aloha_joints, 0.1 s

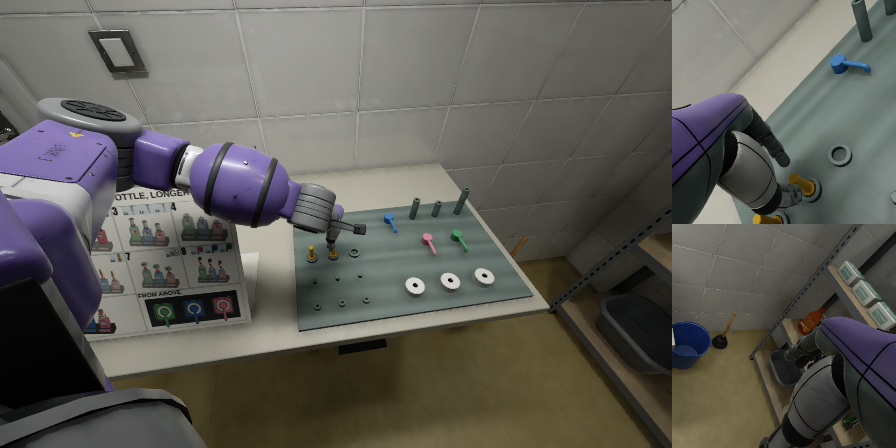R joints 97 84 -41 109 -95 89 -157, 438 -400 408, 0 0 -100, 100 0 0, 96, tips 15 -12 123, 21 106 124, 4 106 125, -13 107 122. L joints 96 68 -105 117 30 -67 98, 463 306 71, 0 0 -100, -89 -46 0, 11, tips 15 -29 124, 15 -65 125, 6 -44 74, -10 -41 66. Torso joints 467. Base. Head 37 46. Camera 134 49 556, 56 42 -72, 60 -80 0
[1.673, 1.178, -1.832, 2.049, 0.518, -1.171, 1.711, 0.11, 0.015, -0.029, 0.124, 0.015, -0.065, 0.125, 0.006, -0.044, 0.074, -0.010, -0.041, 0.066, 1.691, 1.463, -0.715, 1.904, -1.666, 1.556, -2.739, 1.00, 0.015, -0.012, 0.123, 0.021, 0.106, 0.124, 0.004, 0.106, 0.125, -0.013, 0.107, 0.122, 0.467, 0.000, 0.000, 0.000, 0.648, 0.797]

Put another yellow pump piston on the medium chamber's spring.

[1.631, 1.158, -1.837, 2.015, 0.476, -1.146, 1.740, 0.06, 0.015, -0.033, 0.124, 0.015, -0.062, 0.125, 0.006, -0.043, 0.074, -0.010, -0.041, 0.066, 1.691, 1.462, -0.715, 1.904, -1.666, 1.556, -2.738, 1.00, 0.015, -0.012, 0.123, 0.021, 0.106, 0.124, 0.004, 0.106, 0.125, -0.013, 0.107, 0.122, 0.467, 0.000, 0.000, 0.000, 0.647, 0.796]
